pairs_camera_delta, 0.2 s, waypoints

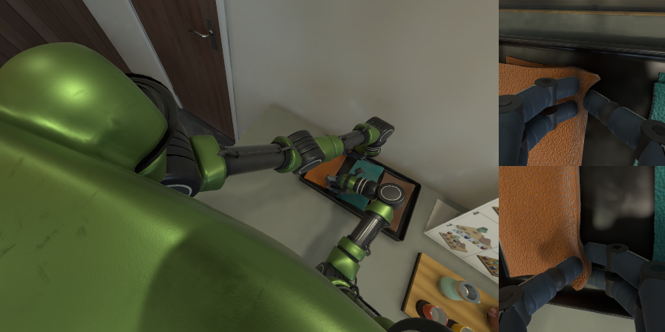R 361 83 773, -21 13 97, 75 65 7, 0, tips 0 -8 143, 12 9 145, -12 8 145. L 482 -63 841, -14 10 99, 77 64 5, 1, tips 0 8 143, 12 -10 145, -12 -9 145. Base. Head 37 65. Camera 773, 0 -42 -91

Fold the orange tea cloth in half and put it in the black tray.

R: position x=+11 y=+9 z=-2 rotation rx=+0.1 ry=+0.0 rz=+0.0 thumb thumb_x=+0 thumb_y=+11 thumb_z=-6 index index_x=+0 index_y=-9 index_z=-4 middle middle_x=+0 middle_y=-8 middle_z=-4 | L: position x=+11 y=+7 z=-2 rotation rx=+0.1 ry=-0.1 rz=+0.0 grip=-1 thumb thumb_x=+0 thumb_y=-11 thumb_z=-5 index index_x=+0 index_y=+9 index_z=-4 middle middle_x=+0 middle_y=+10 middle_z=-4 | base forward=+0 left=+0 turn_left=+0.0
